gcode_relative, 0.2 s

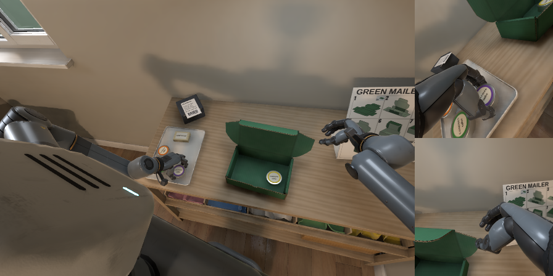R 613 -204 1009, 4 61 -79, 99 -11 -3, 29, tips 16 24 124, 26 69 125, 6 70 125, -13 40 66. L 370 300 810, -1 -4 -100, -99 14 0, 55, tips 17 -9 124, 27 -80 125, 6 -81 124, -13 -40 61. Base. Camera 112 -113 1649, 45 36 -82, 44 -89 -15

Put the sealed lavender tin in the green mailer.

T1 G91 G1 X0.0 Y0.0 Z0.0 A0.0 B0.0 C0.0 S29.3
T2 G91 G1 X2.0 Y-4.8 Z30.8 A0.0 B0.0 C0.0 S40.4
T2 M100 (ring) 0.0 0.0 -1.9
